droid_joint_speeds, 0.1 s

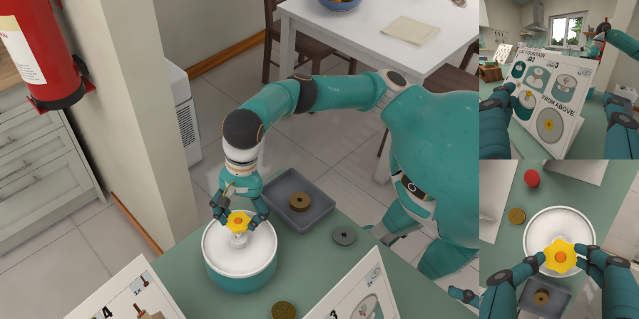R joints 141 31 -67 42 -85 103 -88, 642 -3 1029, 13 11 -99, 69 -73 0, 41, tips 0 -28 145, 12 30 146, -12 30 146. L joints 46 48 69 128 -81 92 -92, 422 377 1079, 80 -59 -7, -59 -81 5, 126, tips 0 75 145, 12 -74 147, -12 -74 147. Torso joints 315. Base. Camera 799 454 1743, -23 -64 -73, -92 39 -5

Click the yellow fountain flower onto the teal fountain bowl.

[0.00, -0.02, 0.00, -0.03, 0.00, 0.00, -0.01, 0.79, 0.000, 0.000, 0.000, 0.000, 0.000, 0.000, 0.000, 0.000, 0.000, 0.00, 0.00, 0.00, 0.01, 0.00, 0.00, 0.01, 0.00, 0.000, 0.000, 0.000, 0.000, 0.000, 0.000, 0.000, 0.000, 0.000, 0.000, 0.000, 0.000, 0.00]
